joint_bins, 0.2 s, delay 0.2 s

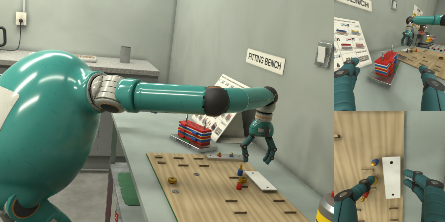R joints 84 91 -56 72 97 -88 38, 529 -542 88, 0 0 -100, 81 -58 0, 63, tips 0 -40 146, 12 40 147, -12 40 147. L joints 92 59 -77 80 9 39 157, 621 19 129, 18 -98 -9, -98 -18 0, 126, tips 0 75 145, 12 -74 147, -12 -74 147. Torso joints 367. Base. Camera -782 -1230 583, 73 64 -24, 67 -73 11

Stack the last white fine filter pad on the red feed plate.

123 129 128 125 130 132 123 128 128 128 128 128 128 128 128 128 128 128 128 128 128 128 128 128 255 128 128 128 128 128 128 128 128 128 128 128 128 128
